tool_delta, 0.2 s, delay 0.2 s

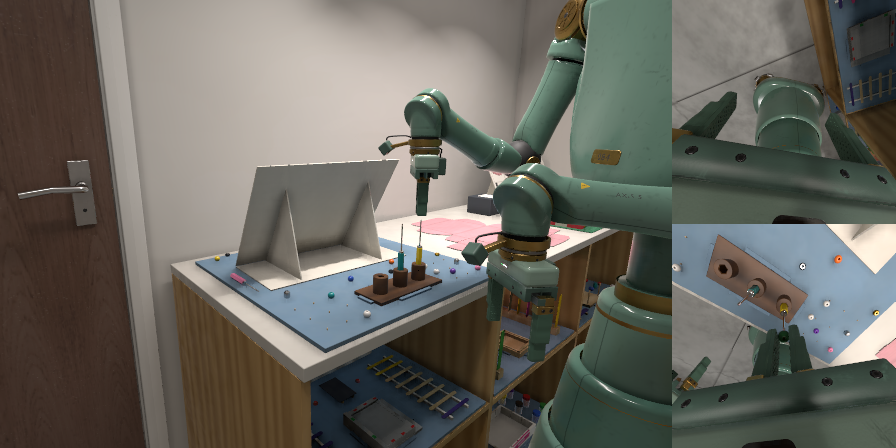R 189 163 848, 0 100 0, 9 0 100, 13. L 272 294 546, 0 100 0, -10 0 100, 110. Base. Camera 1142, 0 23 97, 100 0 0

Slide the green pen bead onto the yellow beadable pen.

R500500507500500500497 L500500500 B500500500
